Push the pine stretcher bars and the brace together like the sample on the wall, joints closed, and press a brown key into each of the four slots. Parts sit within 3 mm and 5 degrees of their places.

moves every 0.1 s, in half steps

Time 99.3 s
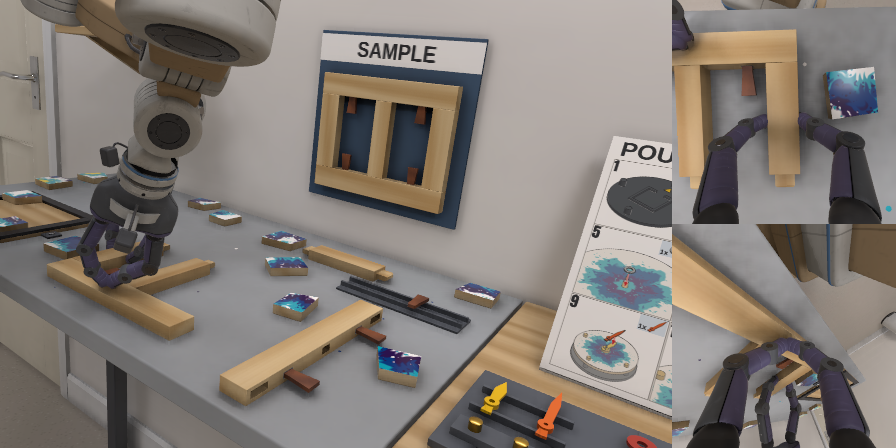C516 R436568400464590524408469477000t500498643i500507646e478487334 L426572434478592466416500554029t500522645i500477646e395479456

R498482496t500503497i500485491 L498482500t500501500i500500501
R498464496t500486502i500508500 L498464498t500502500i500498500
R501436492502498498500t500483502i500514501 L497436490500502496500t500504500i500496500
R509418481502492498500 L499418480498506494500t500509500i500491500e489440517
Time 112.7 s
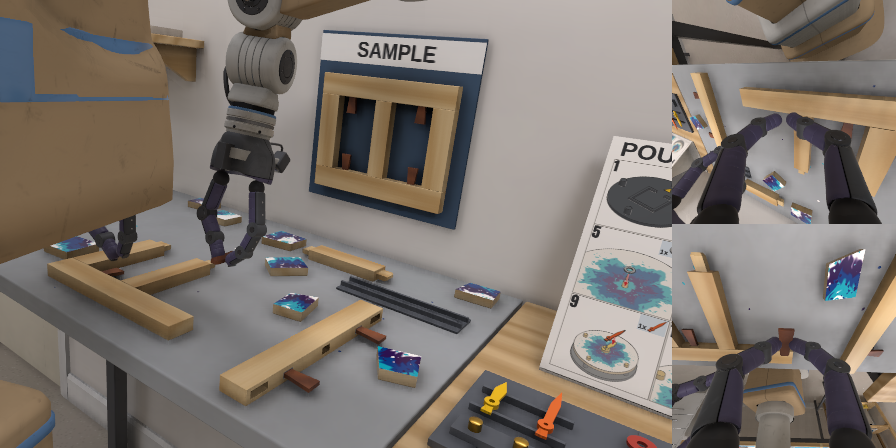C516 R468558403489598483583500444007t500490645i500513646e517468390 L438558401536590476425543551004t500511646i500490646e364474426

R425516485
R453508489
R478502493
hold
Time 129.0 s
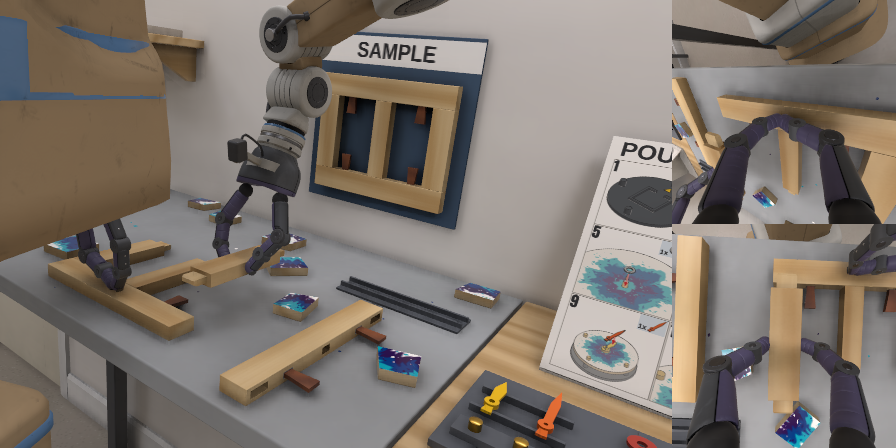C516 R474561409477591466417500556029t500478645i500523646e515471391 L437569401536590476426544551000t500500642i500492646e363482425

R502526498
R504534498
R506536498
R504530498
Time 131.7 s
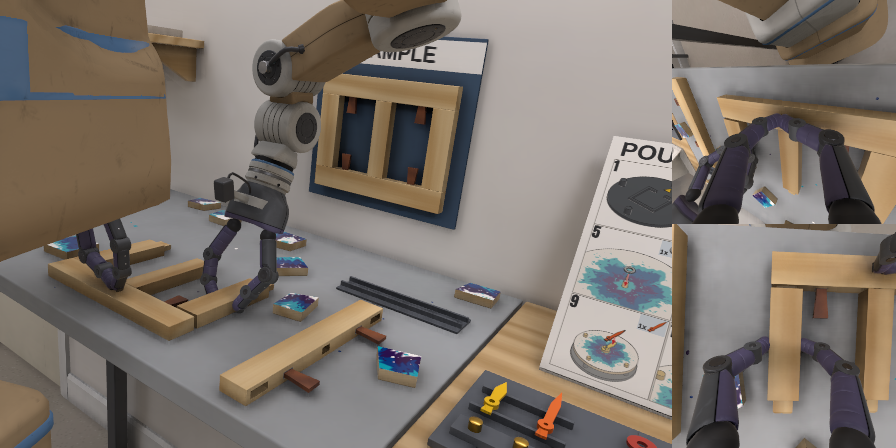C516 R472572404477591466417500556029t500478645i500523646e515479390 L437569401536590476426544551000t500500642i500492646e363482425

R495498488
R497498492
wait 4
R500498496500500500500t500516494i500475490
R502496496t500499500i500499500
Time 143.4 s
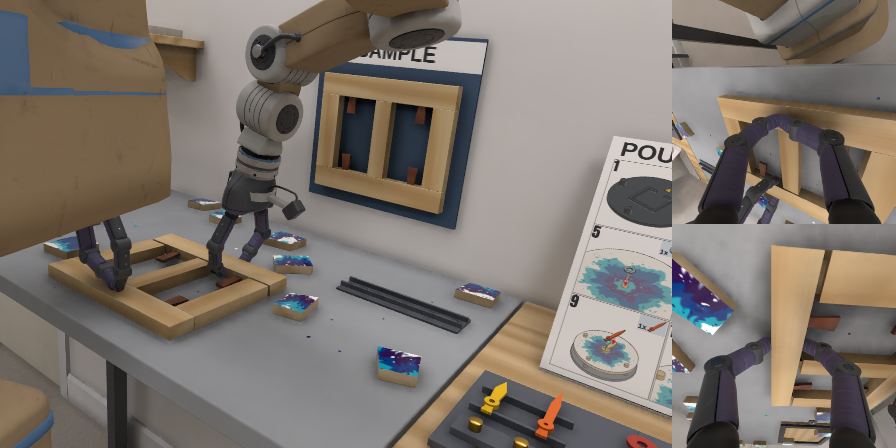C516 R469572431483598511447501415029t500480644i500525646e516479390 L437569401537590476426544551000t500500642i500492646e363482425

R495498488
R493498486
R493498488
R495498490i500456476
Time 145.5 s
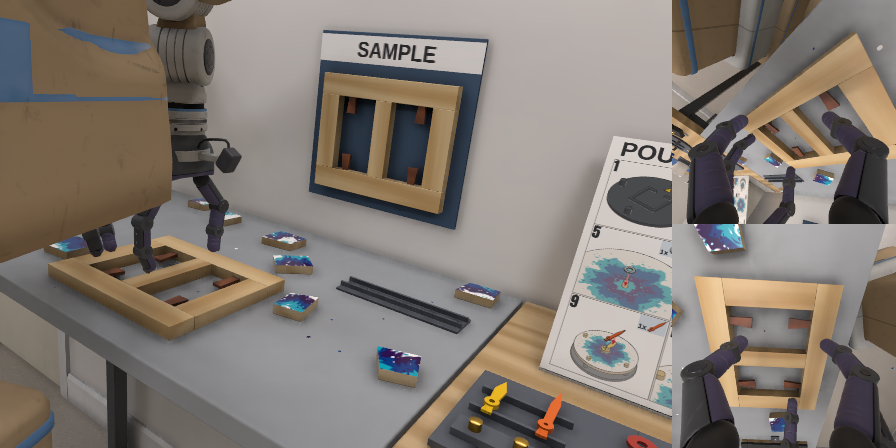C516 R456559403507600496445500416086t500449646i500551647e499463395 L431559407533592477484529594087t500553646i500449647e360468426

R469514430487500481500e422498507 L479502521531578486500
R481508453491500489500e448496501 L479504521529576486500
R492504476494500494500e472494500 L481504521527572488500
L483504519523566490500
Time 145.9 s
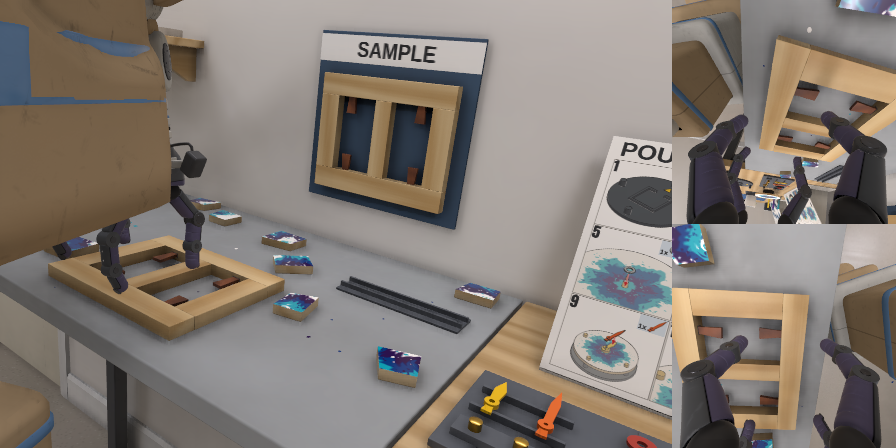C516 R453561395515598490445500416086t500449646i500551647e486462395 L427560412530593479538508592086t500552646i500449647e359464426

L489502513518550493500
L492502506512530495500
L496500502506514498500
L498498498
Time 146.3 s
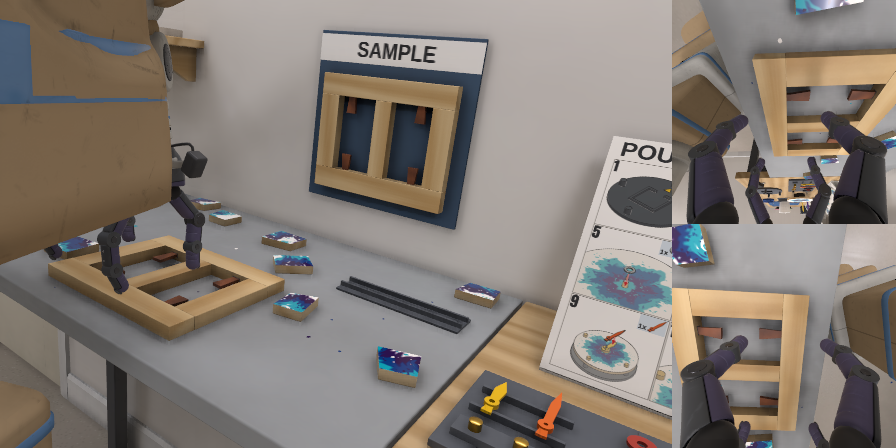C516 R453561395515598490445499416086t500449646i500551647e486462395 L425561414529594480556501583086t500552646i500449647e359462426

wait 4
L502498498
hold
L502498496
L502498496
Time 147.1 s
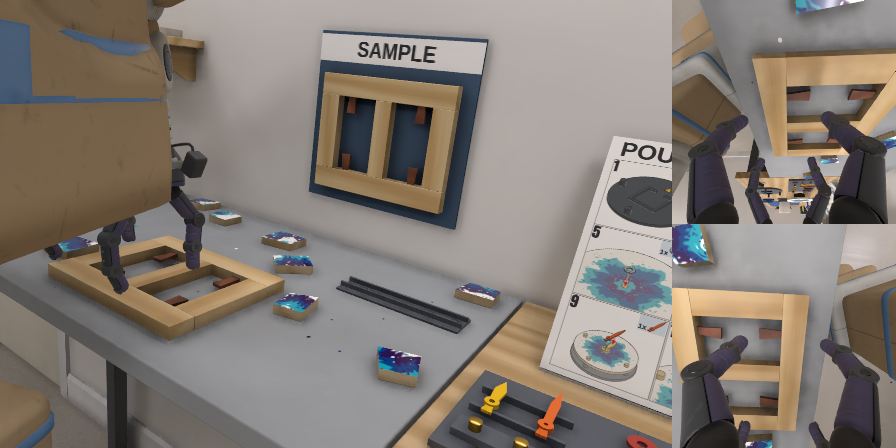C516 R453561395515598490445499416086t500449646i500551647e486462395 L425561414529594480556501583086t500552646i500449647e360462426

hold
hold
R500512498 L502512498502502500500
R502526498 L504528498
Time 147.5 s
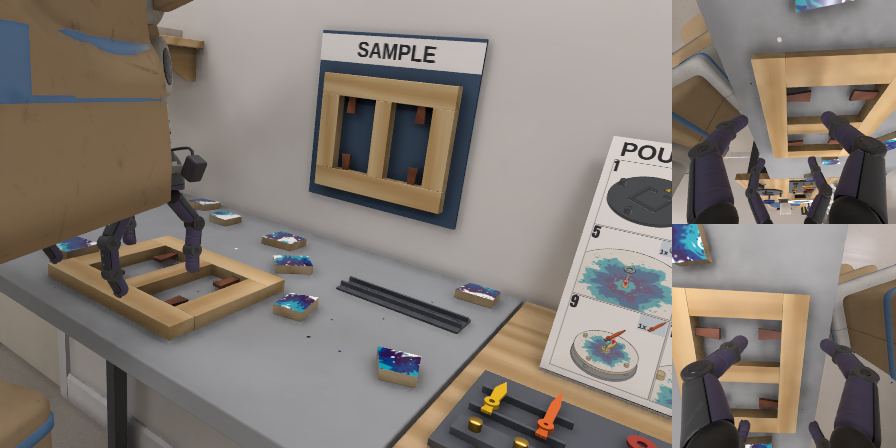C516 R453563395515598489445499416086t500449646i500551647e486463396 L426563414528594480556501583086t500552646i500449647e360463426

R502534498502502500500 L506534500
R502536498 L504534500500500500500
R502530498 L502530498
R502522498 L502522498
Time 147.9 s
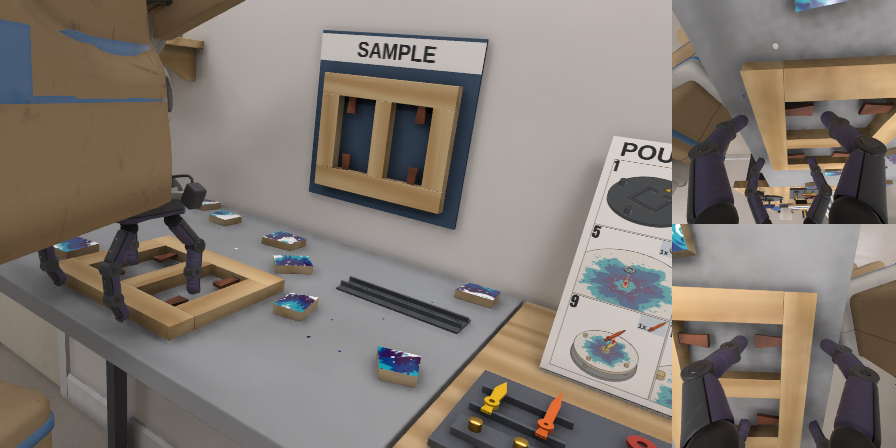C516 R453571395515598490444500417086t500449646i500551647e485468396 L426570414528594480557501582086t500552646i500449647e362469426

R500514498 L500514498
R500508498 L500508498
hold
hold
hold
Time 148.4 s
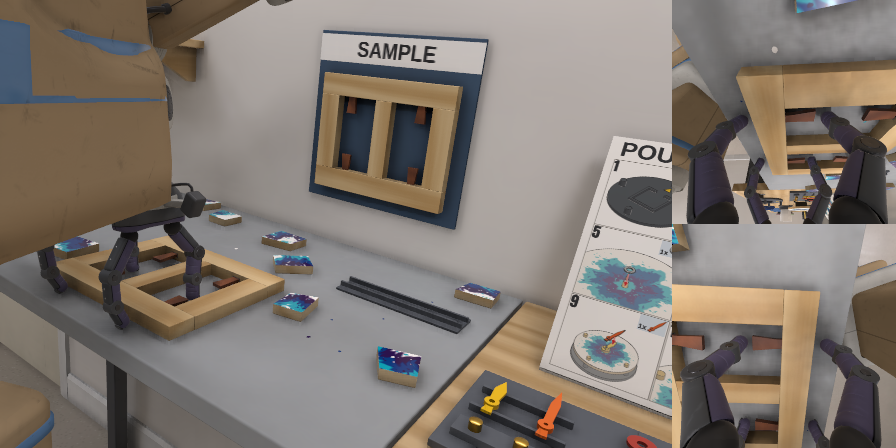C516 R453572395515598490445500417086t500449646i500551647e485470396 L426572414528594480556501583087t500552646i500449647e363471426

Rt500506500i500495500 Lt500490500i500505500
hold
Li500505500
Ri500495500 Lt500501500i500505500
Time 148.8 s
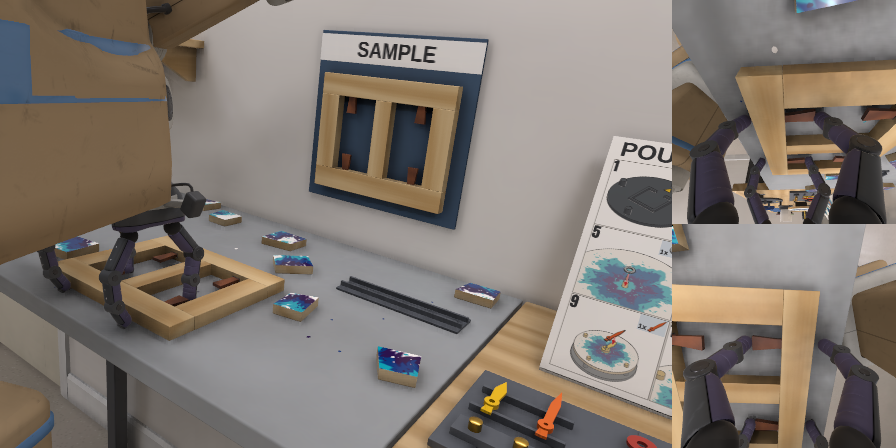C516 R453572395515598490445500417077t500454646i500548647e485470396 L427572414528594480556501583074t500544646i500453646e363471426

Ri500495500 Lt500507500i500505500
Rt500496500i500495500 Lt500502500i500506500
Rt500501500i500495500 Lt500487499i500522498
Rt500513499i500479498 Lt500471495i500538490
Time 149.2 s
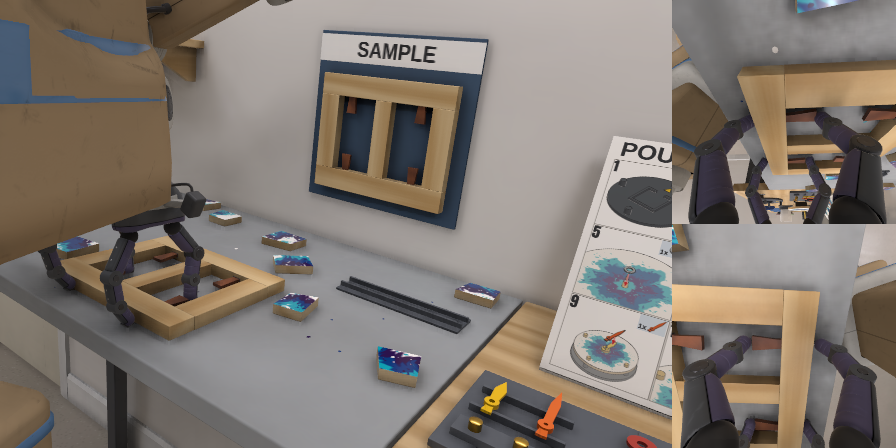C516 R453572395515598490445500417075t500453646i500545646e485470396 L426572414528594480556501583068t500544646i500460646e363471426

Rt500527496i500462491 Lt500467492i500544485
Rt500532493i500457486 Lt500501500i500496500
Rt500499501i500506501 Li500491501
Rt500495501i500510501 Lt500505501i500490501
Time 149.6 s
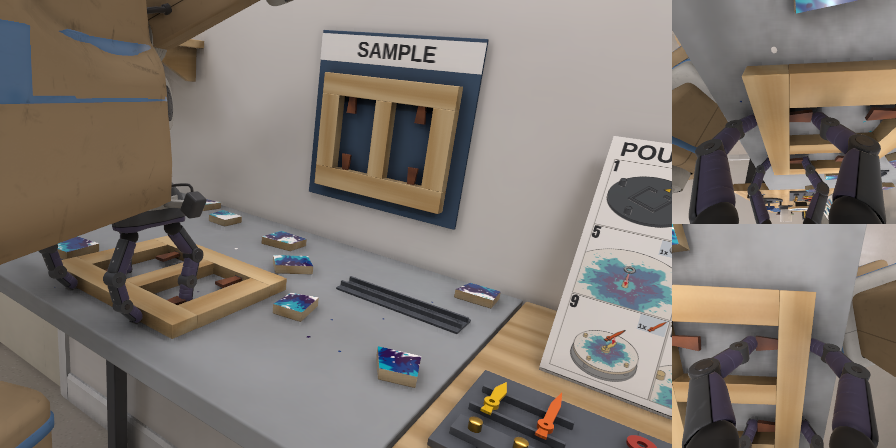C516 R453572395515598490445500417059t500460646i500536646e485470396 L427572414528594480556501583065t500541646i500460646e363471426

Ri500511501 Lt500503500i500492500
Rt500497500i500509500 Lt500501500i500495500
Rt500500499i500507500 Lt500499500
Rt500501500 Lt500499500i500500501
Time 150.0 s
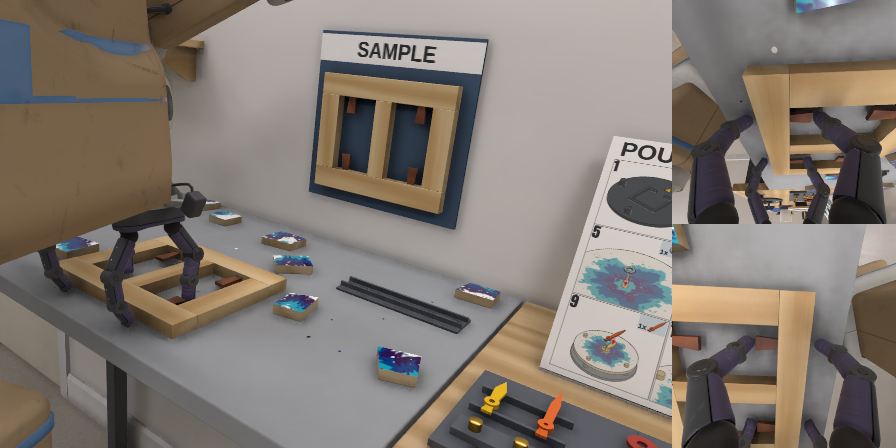C516 R453572395515598490445500417072t500457646i500546646e485470396 L427572414528594480556501583071t500543646i500455647e363471426

Rt500501500 Li500501500
Ri500501500
Ri500499500 Li500502500
Li500502500
Ri500498501 Li500503500
Rt500505500i500495500 Lt500495500i500505500
R502496498 L500496498i500505500
Rt500500499i500495500 Li500505500
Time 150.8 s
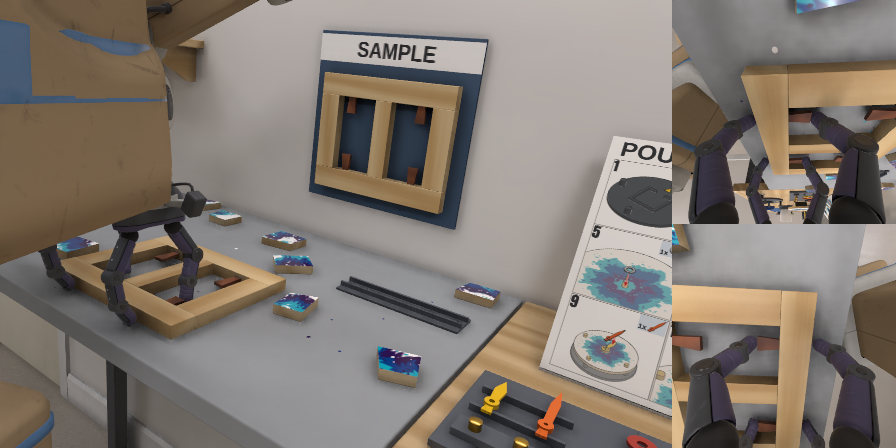C516 R453572395515598490445500417065t500461646i500542646e485470396 L426572414528594480556501583063t500539646i500460647e363471426

Rt500498500i500495500 Lt500497500i500505500
Rt500504500i500495500 Lt500489498i500516498
Rt500516498i500481497 Lt500481496i500527494
Rt500503500i500498500 Lt500499500i500501500
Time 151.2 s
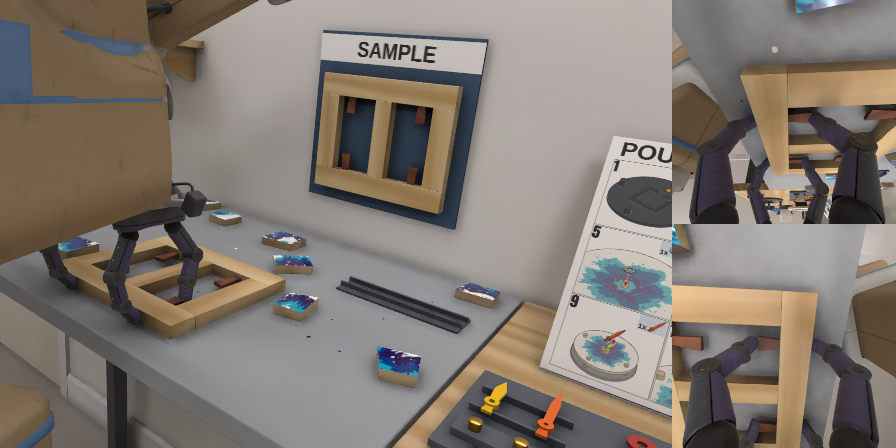C516 R453572395515598490445500417058t500463646i500537646e485470396 L426572414528594480556501583057t500537646i500463647e363471426

Lt500501500
hold
R500498498 Li500501500
Rt500501500i500498500
Lt500498500
Li500502500
Ri500497500
Rt500502500 Lt500498500
Rt500488500i500511500 Lt500512500i500488500
R500496498t500484500i500515500 L502496498t500516499i500485499
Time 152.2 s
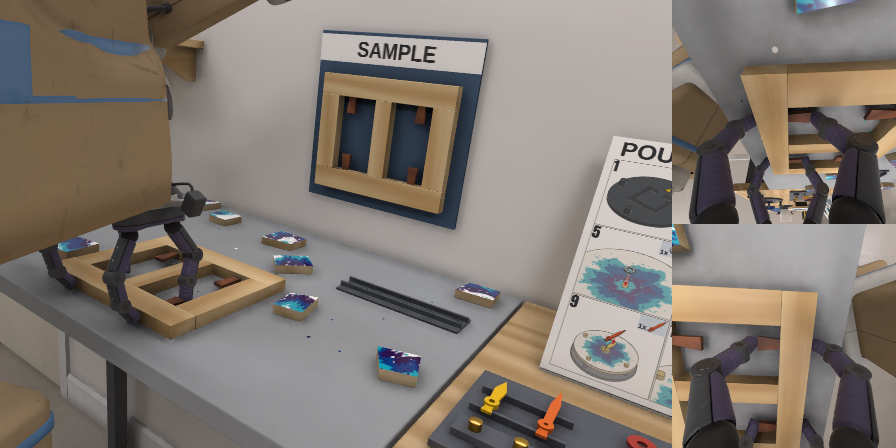C516 R453572395515598490445500417063t500459646i500540647e485470396 L426572414528594480556501583064t500541646i500460647e363471426

R500486498t500486499 L502488498t500514499
R502472498t500496499i500506499 L500472498t500504500i500495500
R504454502t500501500 L500454500
R506436508500498502500i500499500 L504438506502498502500e502452496
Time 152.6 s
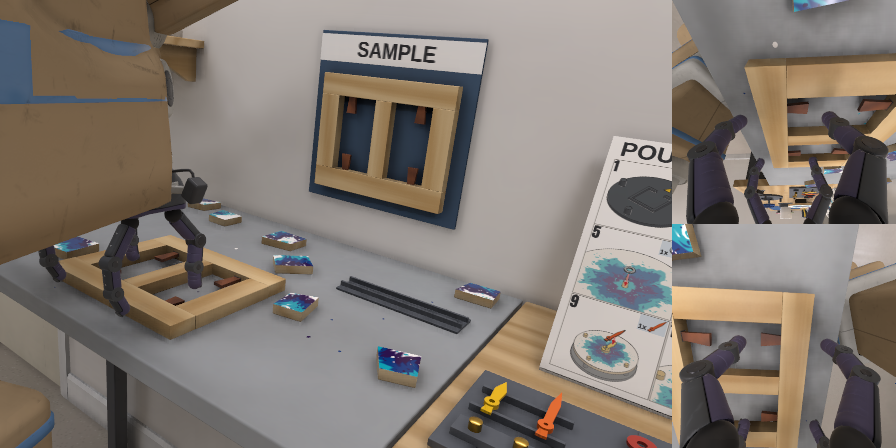C516 R454567395515598490445500417088t500448646i500552646e486466396 L427567414529594480556500583088t500553646i500448647e362467426

R514438525502492506500 L509442521503494508500t500499500i500501500
R523460553505486512500 L513462541505488512500
R531488574507484514500 L518488557507482516500
R534504586509482515500 L520502565509480517500
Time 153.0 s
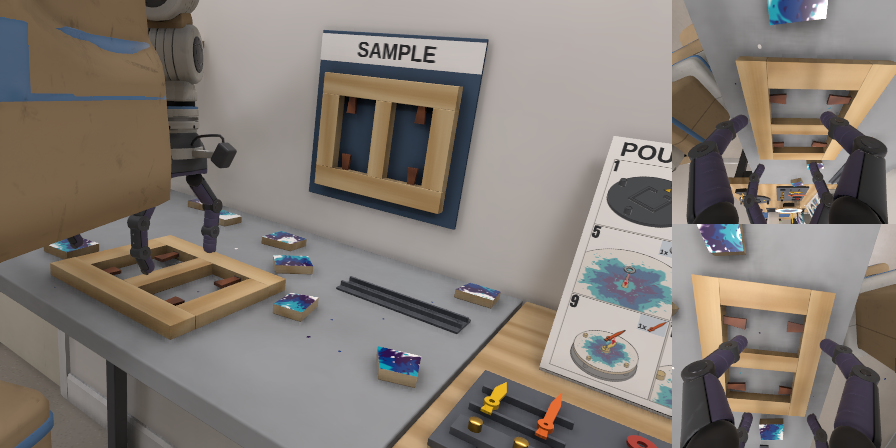C516 R458559406508599494452499412086t500448646i500551647e494459395 L429559423523596485549502587086t500551646i500449647e367460424

R529510576509482513500 L518506557509482513500
R521510553507486510500e522506499 L513506539507486510500
R512506527506492506500e512504499 L505504522506492506500
Re504502500
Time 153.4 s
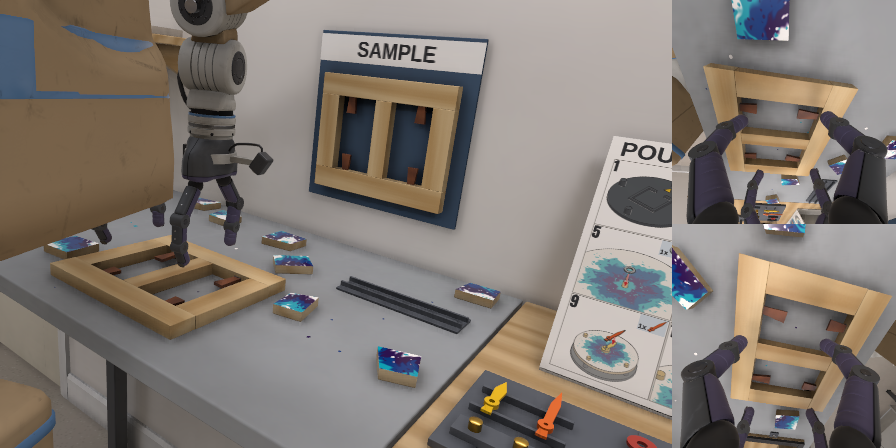C516 R462561419501600499461500408086t500448646i500551647e499460394 L432561433516598492540501592086t500551646i500449647e375461422

hold
R498498498 L500498498500500500500
hold
hold
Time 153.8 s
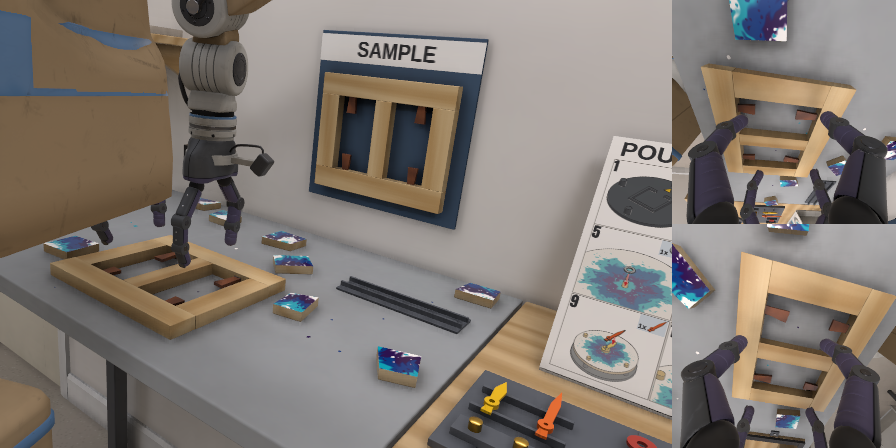C516 R462561419501600500461500408086t500448646i500551647e500460394 L432561433516598492540501592086t500551646i500449647e375461422

hold
hold
R498496496 L496496498
hold
hold
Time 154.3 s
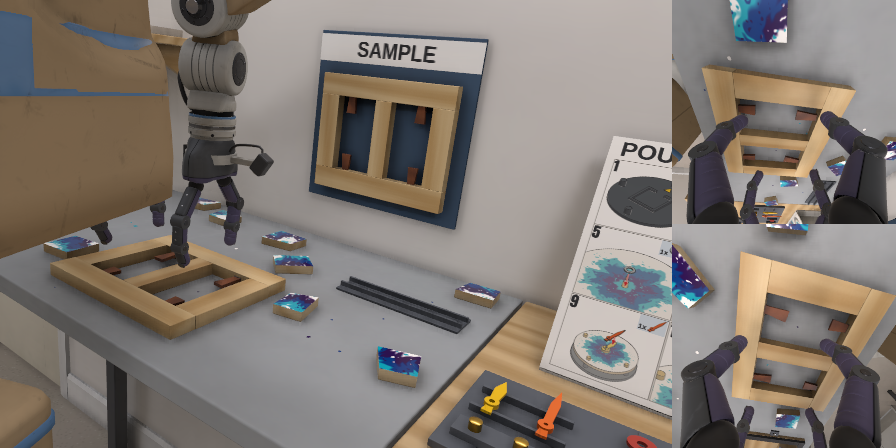C516 R462561419501600500461500408086t500448646i500551647e499460394 L431561433516598492540501592086t500551646i500449647e375461422

hold
B502502495
B509506481
B517512464
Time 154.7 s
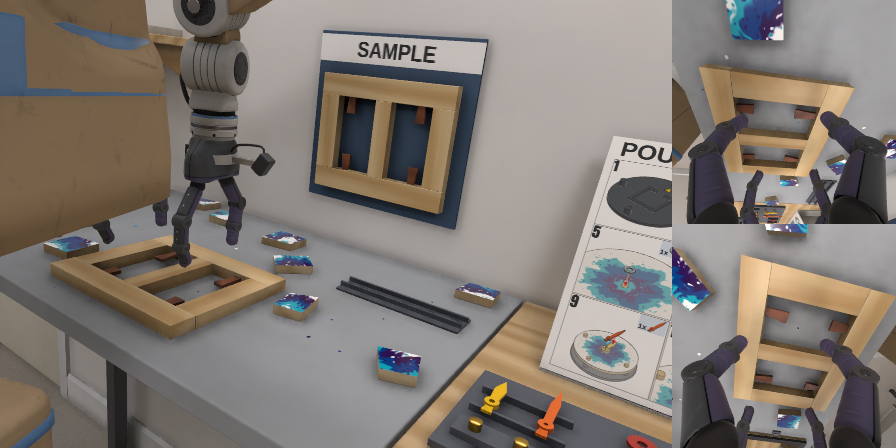C516 R463561419501600500459501409086t500448646i500551647e500460394 L433561434516598492542501591086t500551646i500449647e376461425

B522516451
B523517448
B521515454
B514510469
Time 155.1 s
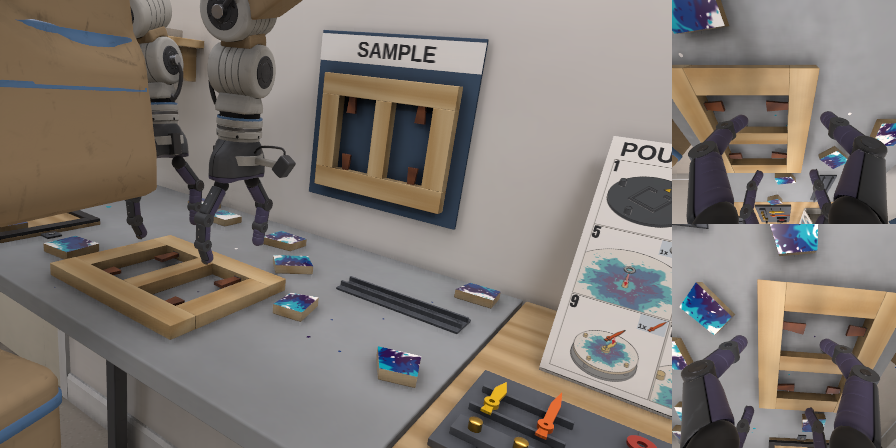C516 R471561423501600500447500415086t500448646i500551647e504460393 L443561442514598489554501584086t500551646i500449647e386461440

hold
hold
hold
hold
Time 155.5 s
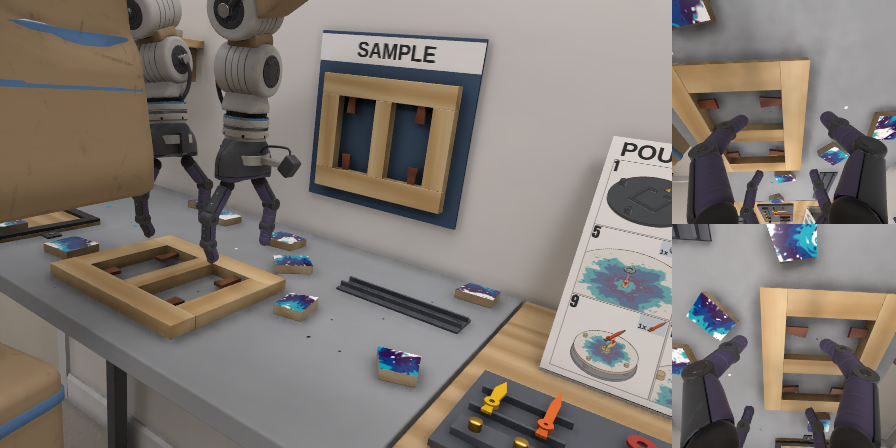C516 R472561423501600500445501417086t500448646i500551647e505460392 L445561442514598489556501583086t500551646i500449647e387461443

hold
hold
hold
hold
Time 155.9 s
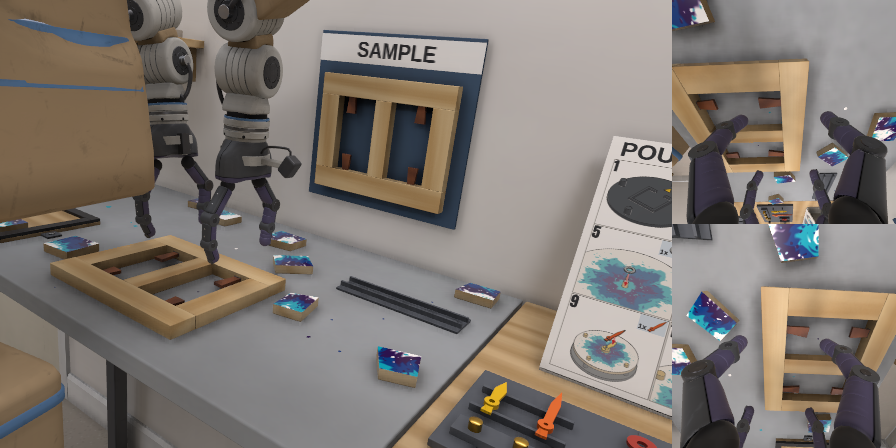C516 R472561423501600500445500417086t500448646i500551647e504460392 L445561443514598489556501583086t500551646i500449647e387461443

hold
hold
R500512498 L500510498
R500526496 L502524496
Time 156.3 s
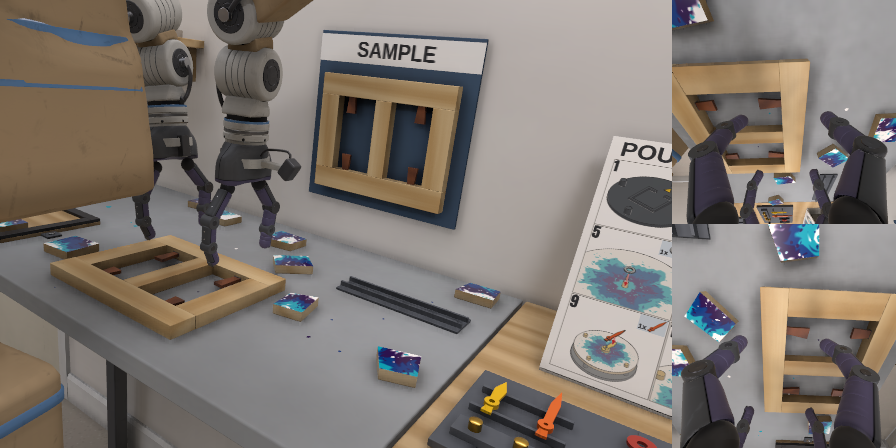C516 R472563423501600500445500417086t500448646i500551647e504461392 L445563443514598489556501583086t500551646i500449647e388462443

R500534496500502500500 L502534494
R500534496 L502536494
R498530496 L500530496
R498522498 L498524498
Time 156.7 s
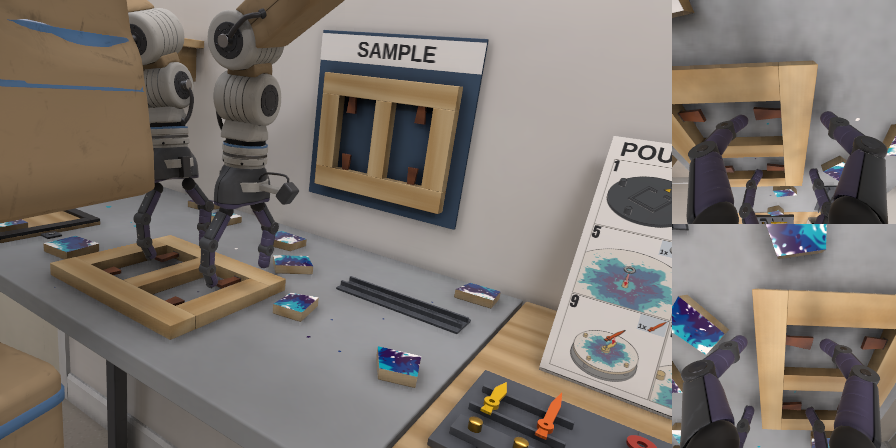C516 R472570423501600500444500417086t500448646i500551647e503466393 L445570442514598489556501583086t500551646i500449647e390468442

R500514498 L498514498
R500508498 L500508498
hold
hold
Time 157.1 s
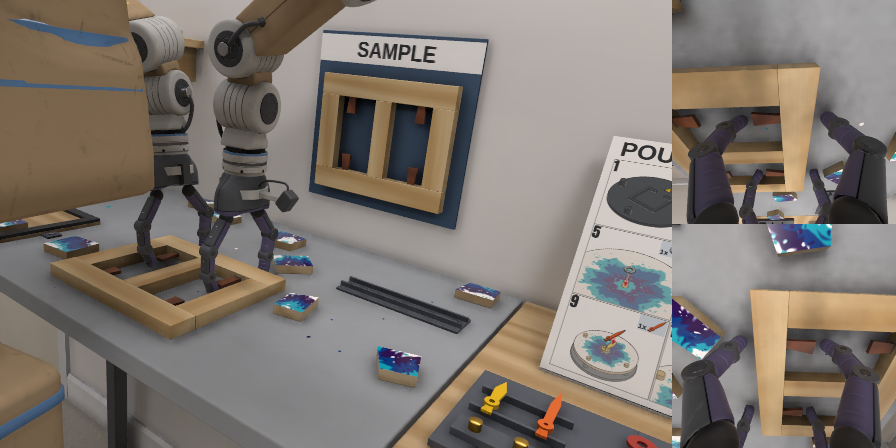C516 R472572423501600500444500417086t500448646i500551647e503468393 L446572442514598489556501583086t500551646i500449647e390470442

hold
Rt500510500i500495500 Lt500491500i500505500
hold
Ri500495500 L498498498500502500500t500497500i500505500
Rt500498500i500495500 Lt500501500i500505500
